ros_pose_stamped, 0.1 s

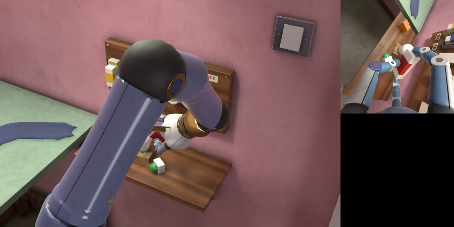R 536 62 952, 24 66 -71, 94 4 35, 49, tips 0 -1 143, 44 20 147, -43 21 147. Camera -210 -335 1672, 72 35 -60, 43 -90 0
pose: {position: {x: 0.5360, y: 0.0620, z: 0.9517}, orientation: {x: -0.593, y: -0.711, z: -0.355, w: 0.131}}
gripper: {position: 0.0488}
thumb: {thumb_x: 0.0000, thumb_y: -0.0010, thumb_z: 0.1425}
index: {index_x: 0.0439, index_y: 0.0203, index_z: 0.1473}
middle: {middle_x: -0.0430, middle_y: 0.0210, middle_z: 0.1472}

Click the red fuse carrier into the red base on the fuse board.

pose: {position: {x: 0.5480, y: 0.0948, z: 0.9769}, orientation: {x: -0.606, y: -0.628, z: -0.438, w: 0.215}}
gripper: {position: 0.0339}
thumb: {thumb_x: 0.0000, thumb_y: -0.0013, thumb_z: 0.1420}
index: {index_x: 0.0293, index_y: 0.0176, index_z: 0.1465}
middle: {middle_x: -0.0280, middle_y: 0.0185, middle_z: 0.1453}
